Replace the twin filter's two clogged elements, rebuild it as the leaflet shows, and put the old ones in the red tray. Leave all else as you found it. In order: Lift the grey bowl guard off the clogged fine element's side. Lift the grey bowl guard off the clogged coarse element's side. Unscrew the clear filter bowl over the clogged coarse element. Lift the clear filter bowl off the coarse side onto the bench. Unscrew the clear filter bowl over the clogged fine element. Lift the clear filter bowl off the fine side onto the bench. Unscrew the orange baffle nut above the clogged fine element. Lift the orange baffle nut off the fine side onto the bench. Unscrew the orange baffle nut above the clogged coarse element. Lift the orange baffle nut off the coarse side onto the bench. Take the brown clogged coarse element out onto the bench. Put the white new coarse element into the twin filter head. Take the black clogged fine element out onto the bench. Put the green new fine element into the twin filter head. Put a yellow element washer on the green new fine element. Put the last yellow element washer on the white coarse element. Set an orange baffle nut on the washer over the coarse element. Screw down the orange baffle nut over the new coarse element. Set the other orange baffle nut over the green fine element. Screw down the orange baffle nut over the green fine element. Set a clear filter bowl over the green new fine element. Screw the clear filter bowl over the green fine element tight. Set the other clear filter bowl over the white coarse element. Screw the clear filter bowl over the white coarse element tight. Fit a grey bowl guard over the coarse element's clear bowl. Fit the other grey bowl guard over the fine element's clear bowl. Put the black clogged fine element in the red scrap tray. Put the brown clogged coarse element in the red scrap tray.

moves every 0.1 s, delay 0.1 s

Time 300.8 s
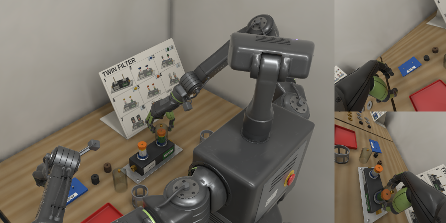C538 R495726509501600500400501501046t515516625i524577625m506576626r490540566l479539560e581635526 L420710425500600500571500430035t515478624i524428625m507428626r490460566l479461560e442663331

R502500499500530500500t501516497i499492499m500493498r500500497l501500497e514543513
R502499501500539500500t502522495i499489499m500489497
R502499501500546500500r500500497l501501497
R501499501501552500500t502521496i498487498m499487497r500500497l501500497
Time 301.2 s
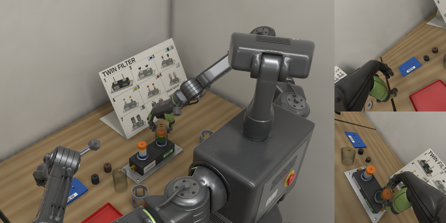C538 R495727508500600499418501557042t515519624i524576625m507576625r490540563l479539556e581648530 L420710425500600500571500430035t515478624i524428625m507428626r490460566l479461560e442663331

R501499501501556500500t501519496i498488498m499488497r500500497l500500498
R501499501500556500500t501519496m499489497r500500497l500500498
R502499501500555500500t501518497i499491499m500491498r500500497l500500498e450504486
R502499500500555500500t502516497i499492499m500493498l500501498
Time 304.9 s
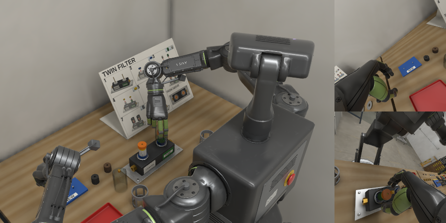C538 R495727508499600499541500409057t515511625i524583626m506583625r490540562l478541556e555659525 L419710425500600500571500430035t515478624i524428625m507428626r490460566l479461560e442663331

R502499499501447499500r500500502l500500502
R502499500501447499500r500500502
R502499500501446500500r500500502
R502499500501446500500r500500502l501500501e479482484
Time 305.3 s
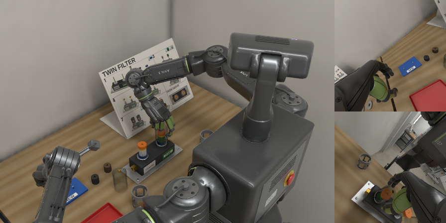C538 R495727508499600499594500465057t515511625i524583626m506583625r490540564l478541558e542658518 L420710425500600500571500430035t515478624i524428625m507428626r490460566l479461560e442663331

R502499500501447500500r500500502
R501499501501447500500l500499501e492481491
R502500500501447500500l500499501
R502499500501447500500
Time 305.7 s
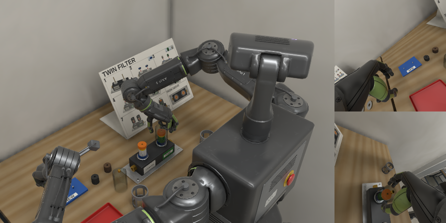C538 R495727508500600500594500533057t515511625i524583626m506583625r490540566l478540559e538650514 L420710425500600500571500430035t515478624i524428625m507428626r490460566l479461560e442663331

R502498500500448500500
R501499500500448500500l501499501
R501499501500448500500
R501499500500448500500
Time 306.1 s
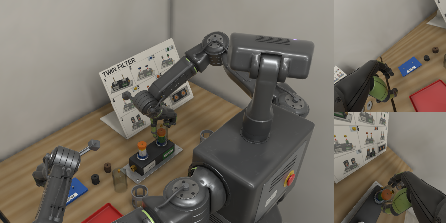C538 R495727508500600500544500590057t515511625i524583626m506583625r490540566l479539560e544643517 L420710425500600500571500430035t515478624i524428625m507428626r490460566l479461560e442663331

R502499500501447500500
R502499500501447501500
R501498500500448501500
R501499500500448500500e547503519
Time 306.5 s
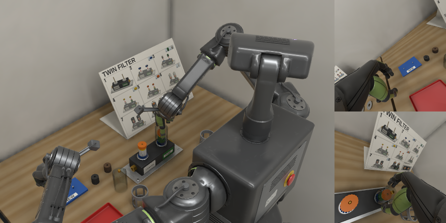C538 R495727508500600500458500591057t515511625i524583626m506583625r490540566l479539560e558639522 L420710425500600500571500430035t515478624i524428625m507428626r490460566l479461560e442663331

R502499501500447500500e554514520
R502499501500447501500
R502499501500449501500
R501499500500454500500
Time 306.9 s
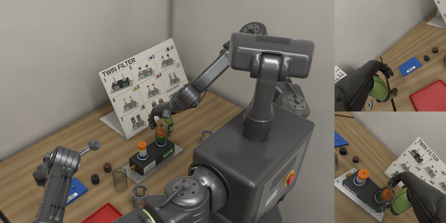C538 R496727508501600500410501543057t515511625i524583626m506583625r490540566l479539560e578642528 L420710426500600500571500430035t515478624i524428625m507428626r490460566l479461560e442663331

R500499500499459500500e508480495
R499499501499467501500
R499497502500482502500
R500498501500494501500
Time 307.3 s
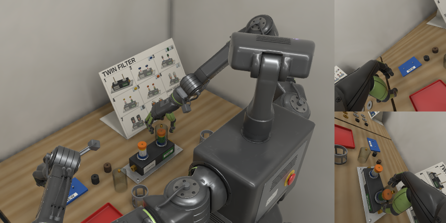C538 R495727508500600500400500497057t515511625i524583626m506583625r490540566l479539560e579634526 L419710425500600500571500430035t515478624i524428625m507428626r490460566l479461560e442663331

hold
hold
R502499501t500505500i500495500m500495500
R502499501
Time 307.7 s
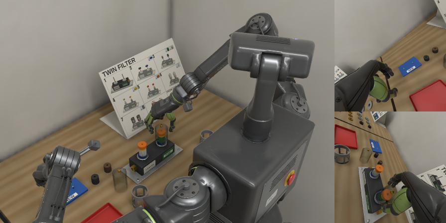C538 R495727508500600500400500497055t515512625i524581626m506582625r490540566l479539560e579633525 L420710425500600500571500430035t515478624i524428625m507428626r490460566l479461560e442663331

Rt500505500i500495500m500495500
Rt500504500i500495500m500495500
R501499500t500504500i500495500m500496500
R502499500500503500500t500499500i500499500m500499500
R502500499500516499500t500508499i499496499m500497499r500500499l500500499e512529510
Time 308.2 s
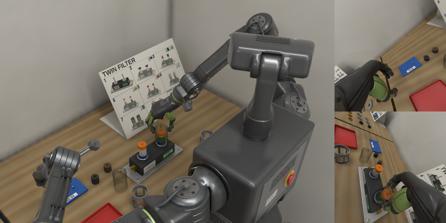C538 R495727509500600500400500498045t515516625i524576626m506576626r490540566l479539560e580634526 L420710425500600500571500430035t515478624i524428625m507428626r490460566l479461560e442663331

R502500499500530500500t501516497i499492499m500493498r500500497l500500497e515546514
R503500502500540501500t503522495i499490498m500490497l501500497e504540510
R502499502500548501500i499490498r500500497
R501499501500553500500t502520496i498487498m499488497r500500497l501501497
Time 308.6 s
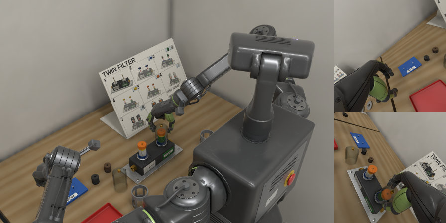C538 R495727508500600499414500551042t516519624i525576625m507576625r490540563l479539557e580649530 L420710425500600500571500430035t515478624i524428625m507428626r490460566l479461560e442663331

R501499501500555500500t500519496
R501499501500556500500t500519496i498488498m499489497r500500497l500500498
R501499501500556499500t500518497i499490499m500491498r500500497l500500498e446501484
R502499501500555499500t501517497i499492498m500493498l500500498
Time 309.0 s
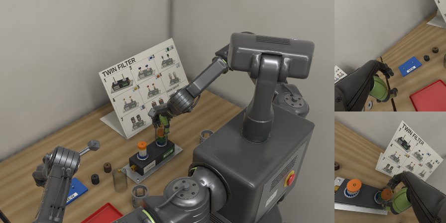C538 R495727508499600499478501598042t515517624i524574626m506574625r490540560l479539554e560651526 L419710425500600500571500430035t515478624i524428625m507428626r490460566l479461560e442663331

R502499500501555499500t502516497r500501498l500501498e458501482
R502500500500555499500t502515498i499494499m500494499r500501498e461494479
R502499500500555499500l500501499e467489479
R502499500500555500500t502517497i499493499m500493498r499501499l500501499e472490480 L502498500
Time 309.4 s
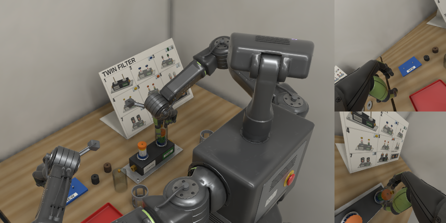C538 R495727508500600500547500588043t515517624i524575625m506575625r491541557l479540552e544650518 L420710425500600500571500430035t515478624i524428625m507428626r490460566l479461560e442663331

R501499500500554500500e480500486
R501499500500554500500
R502499500499555500500t502515498r500502499
R502499500499555500500
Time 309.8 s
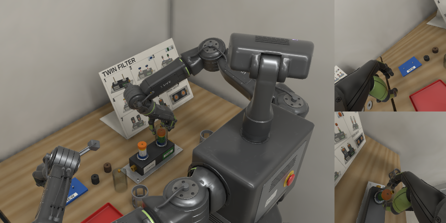C538 R495727508500600500596500526043t515517624i524575625m506575625r490541557l478541551e539653515 L420710425500600500571500430035t515478624i524428625m507428626r490460566l479461560e442663331

R501499500500554500500e504511504
R501499500500554500500
R501499500500554501500
R501499500500554501500
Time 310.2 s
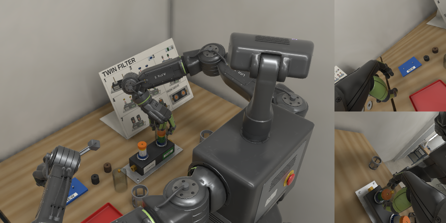C538 R495727508500600500586500448043t515518625i524575625m506575625r490543556l478541551e543657518 L420710425500600500571500430035t515478624i524428625m507428626r490460566l479461560e442663331

R501499500500554500500
R501499500499554500500
R501499501500555501500
R501499500500555501500
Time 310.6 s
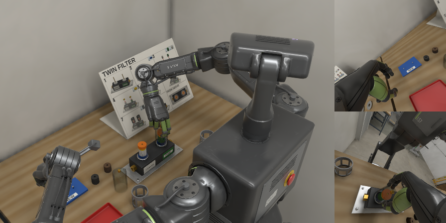C538 R495727508500600500512500401043t516518625i524575625m506575625r490543556l478541551e559658526 L420710425500600500571500430035t515478624i524428625m507428626r490460566l479461560e442663331

R502499500500555500500
R501499500499547501500
R501499500499527501500
hold
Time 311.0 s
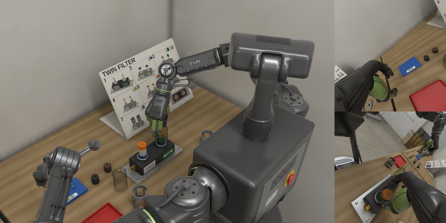C538 R495727508500600500450500413043t515518625i524575625m506575625r490543556l478541551e575655530 L420709425500600500571500430035t515478624i524428625m507428626r490460566l479461560e442663331

R501499500500501500500
hold
Rt501510498i499495499m500495499
R501499500500498501500t500502500i500499500m500499500
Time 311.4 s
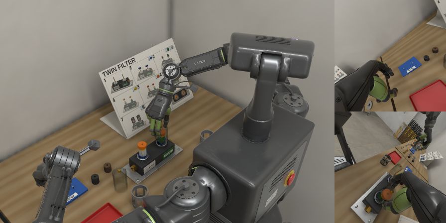C538 R495727508500600500449500414043t515518625i524575625m506575625r490543556l478541551e576655530 L420710425500600500571500430035t515478624i524428625m507428626r490460566l479461560e442663331

R501499500500495500500t500498500i500502500m500501500
R501499500500490500500t500496500i500503500m500503500
R501499499500480500500t499494500i500506500m500506500r500499501l500500501
R502499500500465500500m500506500r500497503l500500503
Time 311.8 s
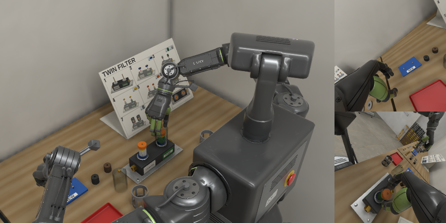C538 R495727508500600500459500409049t516515625i524579626m506578626r490543556l478541551e572656529 L420710425500600500571500430035t515478624i524428625m507428626r490460566l479461560e442663331

R501499500501453500500i500503500r500498506l500499503
R501500499500448500500m500501500r500500505l501498505
R501500499500446500500t500501500r500500503l500499503
R502499499501447500500t500501500r500500502l500500503
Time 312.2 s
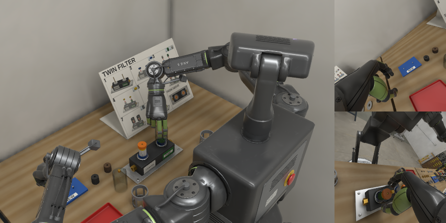C538 R495727508500600499526500403057t515511625i524583626m506583626r490541562l479540556e554659524 L420710425500600500571500430035t515478624i524428625m507428626r490460566l479461560e442663331

R502499499501447500500r500500502l500500502e463495480
R502499500501446499500r500500502
R502499500501446499500r500500502
R502499500501447500500l501500501
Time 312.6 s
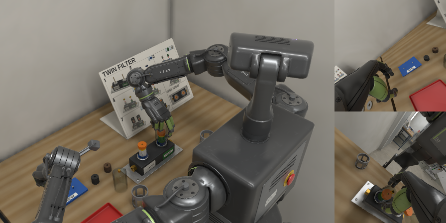C538 R495727508500600499591500459056t515511625i524583626m506582626r490541565l478540558e541657517 L420710425500600500571500430035t515478624i524428625m507428626r490460566l479461560e442663331

R501499500501447500500r500500502
R501499500501447500500
R502499500501447500500l500499501
R502499500501446500500e504482500
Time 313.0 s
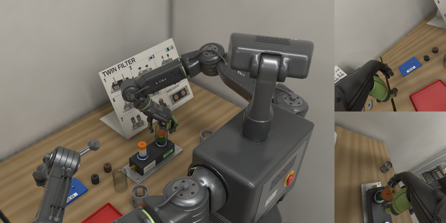C538 R495727508500600500593500536056t515511625i524583626m506582626r490541566l479539559e539652515 L420710425500600500571500430035t515478624i524428625m507428626r490460566l479461560e442663331

R502499500500447500500
R502499500500447500500
R501499500500448500500
R501499500500448500500
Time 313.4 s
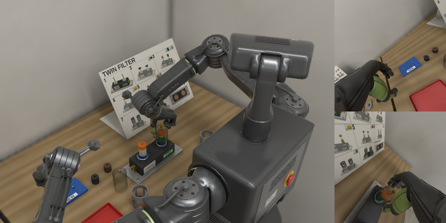C538 R495727508500600500540500592056t515511625i524583626m506582626r490541566l479539560e545645518 L420710425500600500571500430035t515478624i524428625m507428626r490460566l479461560e442663331

R501499500500447500500e528484512
R502498500500447501500
R502498500500447501500
R502499500500448501500e547503517
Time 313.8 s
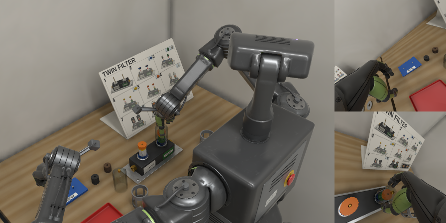C538 R495727508500600500472500596056t515511625i524583626m506582626r490541566l479539560e560640523 L420710425500600500571500430035t515478624i524428625m507428626r490460566l479461560e442663331

R501499500500448500500e552514518
R502500501500448500500e551516514
R501499502500449501500
R501499501500455501500
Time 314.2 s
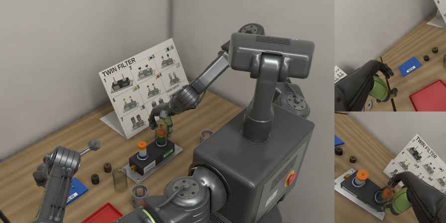C538 R495728508501600500413501549056t515511625i524583626m506582626r490541566l479539560e580644529 L420710425500600500571500430035t515478624i524428625m507428626r490460566l479461560e442663331

R501499500499462501500
R500499500499469501500e497476493
R499497502500483501500
hold
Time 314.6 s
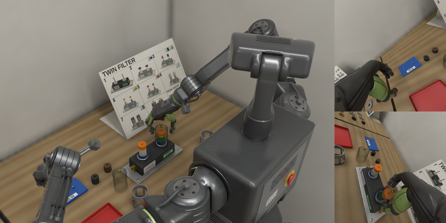C538 R495727508500600500400500499056t515511625i524583626m506582626r490541566l479539560e581636526 L420710425500600500571500430035t515478624i524428625m507428626r490460566l479461560e442663331

R501499500
hold
Rt500504500i500495500m500495500
hold
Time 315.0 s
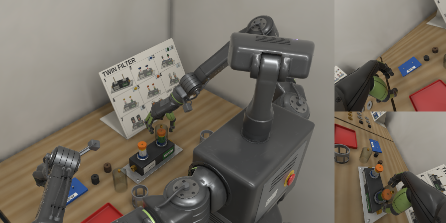C538 R495727508500600500400500498056t515512625i524582626m506582626r490541566l479539560e581636526 L420710425500600500571500430035t515478624i524428625m507428626r490460566l479461560e442663331

Rt500505500i500495500m500495500
Rt500504500i500495500m500495500
Rt500504500
Rt500504499m500498499r500500499
Rt501513498i499494499m500494498r500500497l500501498
Rt501521496i499490498m500491497l501500497
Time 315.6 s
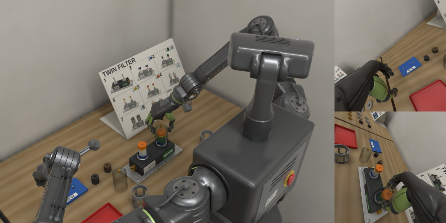C538 R495727508501600500400501498044t515517624i524576626m506576625r490541565l479539559e581636526 L420710425500600500571500430035t515478624i524428625m507428626r490460566l479461560e442663331

R502500499500504500500t502521496m500490497r500500497l501501497
R502500499500519500500t502522495i499488498m500488497r500500497l501501497e511530509
R502500499500534500500t502521496r500500497e511546512
R502499501500544501500t504520496i498489498m499489497r500500497l500500498e497540508
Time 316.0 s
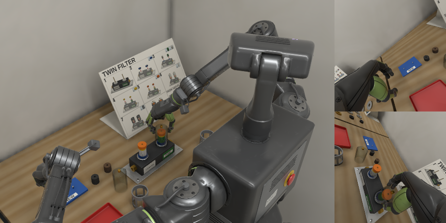C538 R495727508501600500405501531042t513518624i525575625m507576625r490541561l479540555e584646529 L420710425500600500571500430035t515478624i524428625m507428626r490460566l479461560e442663331

R502499501500549501500t504518496i498490498r500500497l500500498
R501499500500551500500t503517497m499490498l500500498
R501499500500553500500t501516497i499490498m500491498r500501497l500501498
R501499500500553500500m500492498l500501498e450504489
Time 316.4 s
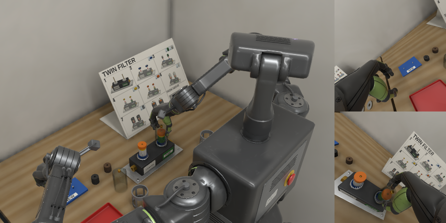C538 R495727508500600499444500583042t515518624i524575625m506575625r490541558l479540553e571653529 L420710425500600500571500430035t515478624i524428625m507428626r490460566l479461560e442663331

R501500500500552500500t501516497i499491499e450501485
R501499500500553499500t502516497i499492499r499501499l500501499
R502499500500553499500e457499481
R501500500500552499500t502515498r500501499e460487478
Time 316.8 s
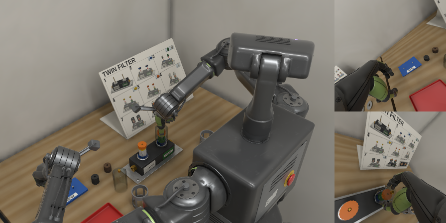C538 R495727508500600500518500598042t515517624i524575626m506575625r490542556l478542551e552654523 L420710425500600500571500430035t515478624i524428625m507428626r490460566l479461560e442663331

R501500500500552500500e465481477
R501499500500552500500e474492482
R501499500499552500500i499493499m500493499e480499486
R501500500499553500500r499501500
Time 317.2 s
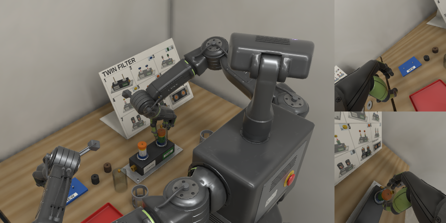C538 R495727508500600500581500558043t515517624i524575626m506575625r490542556l478542551e540650515 L420710425500600500571500430035t515478624i524428625m507428626r490460566l479461560e442663331

R501499500500552500500t503514498e492509495
R501499500500552500500m500493498
R501500500500552501500t503513498
R502500500500552501500t502512498
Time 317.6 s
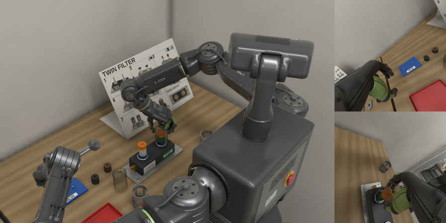C538 R495727508500600500599500484043t515518624i524575626m506575626r490543556l478542551e539654515 L420710425500600500571500430035t515478624i524428625m507428626r490460566l479461560e442663331

R501500500500552501500m500494498
R501499500499552501500
R501499500499552501500
R502499500500553500500t508513498m499493498
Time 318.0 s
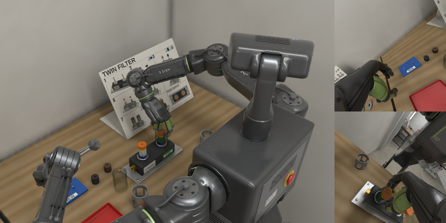C538 R495728508500600500560500420042t509518624i525575626m507576625r490543556l478542551e548658521 L420710425500600500571500430035t515478624i524428625m507428626r490460566l479461560e442663331

R502499500500552500500
R502499501500539500500t514513499i497492499
R503499501499519500500
hold
